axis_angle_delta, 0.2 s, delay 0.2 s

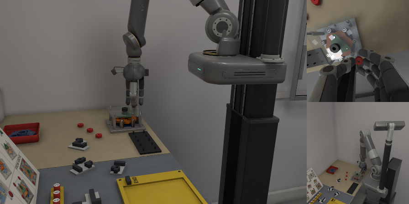R 369 -206 96, 0 0 -100, -18 -98 0, 19, tips 0 -19 175, 30 11 176, 0 23 179, -30 11 176. Base. Camera 500 1081 467, -16 -95 -28, -99 16 2

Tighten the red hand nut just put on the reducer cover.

position: 0.1 -0.2 -0.1; rotation: 0.00 0.01 -1.00 52.3; gripper: 0.4; thumb: 0.0 1.2 -0.5; index: 0.0 0.0 0.0; middle: 0.0 -1.4 -0.4
base: 0.0 0.0 0.0
